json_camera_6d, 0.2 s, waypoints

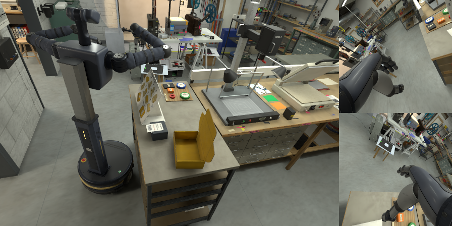R -270 -557 1622, -8 77 63, 19 -61 77, 96, tips 15 -20 119, 21 113 120, 4 115 121, -13 115 117, -28 112 96. L -645 -570 1663, 7 71 70, -83 43 -35, 44, tips 15 -17 124, 21 -76 125, 4 -76 125, -13 -76 121, -28 -79 110. Base. Camera 1860, 8 -77 -63
{"right": {"position": [-0.270, -0.557, 1.622], "rotation": [-0.978, -0.180, 0.104, 0.194, -0.610, 0.768], "gripper": 0.096, "thumb": [0.015, -0.020, 0.119], "index": [0.021, 0.113, 0.120], "middle": [0.004, 0.115, 0.121], "ring": [-0.013, 0.115, 0.117], "little": [-0.028, 0.112, 0.096]}, "left": {"position": [-0.645, -0.570, 1.663], "rotation": [0.547, 0.562, -0.621, -0.834, 0.427, -0.349], "gripper": 0.044, "thumb": [0.015, -0.017, 0.124], "index": [0.021, -0.076, 0.125], "middle": [0.004, -0.076, 0.125], "ring": [-0.013, -0.076, 0.121], "little": [-0.028, -0.079, 0.110]}, "base": [0.000, 0.000, 0.000]}

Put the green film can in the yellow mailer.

{"right": {"position": [-0.270, -0.557, 1.622], "rotation": [-0.978, -0.181, 0.104, 0.194, -0.610, 0.768], "gripper": 0.096, "thumb": [0.015, -0.020, 0.119], "index": [0.021, 0.113, 0.120], "middle": [0.004, 0.114, 0.121], "ring": [-0.013, 0.115, 0.117], "little": [-0.028, 0.113, 0.096]}, "left": {"position": [-0.645, -0.570, 1.664], "rotation": [0.547, 0.562, -0.621, -0.834, 0.427, -0.349], "gripper": 0.043, "thumb": [0.015, -0.017, 0.124], "index": [0.020, -0.076, 0.125], "middle": [0.004, -0.077, 0.125], "ring": [-0.013, -0.077, 0.121], "little": [-0.028, -0.079, 0.109]}, "base": [0.006, 0.000, -0.022]}
